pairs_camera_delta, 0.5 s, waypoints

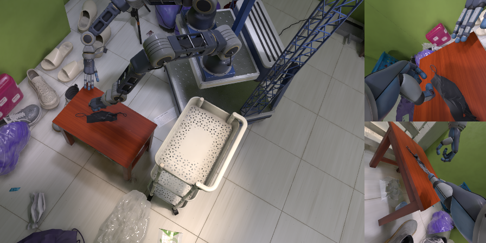R -493 -236 1653, -15 56 81, 7 83 -56, 24, tips 47 87 62, 22 120 82, 4 127 89, -14 121 82. L -419 -67 1511, -17 41 90, 98 0 18, 8, tips 15 -25 90, 15 -54 91, 5 -37 62, -8 -34 55. Camera 1842, 16 -40 -90

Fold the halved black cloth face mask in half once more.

R: position x=+0 y=+0 z=+0 grip=+1 thumb thumb_x=+0 thumb_y=+0 thumb_z=+0 index index_x=+0 index_y=+0 index_z=+0 middle middle_x=+0 middle_y=+2 middle_z=-3 ring ring_x=+0 ring_y=+0 ring_z=+0 | L: position x=+98 y=-2 z=+24 rotation rx=+0.3 ry=-0.3 rz=-1.2 thumb thumb_x=+0 thumb_y=+0 thumb_z=+0 index index_x=+0 index_y=+0 index_z=+0 middle middle_x=+0 middle_y=+0 middle_z=+0 ring ring_x=+0 ring_y=+0 ring_z=+0
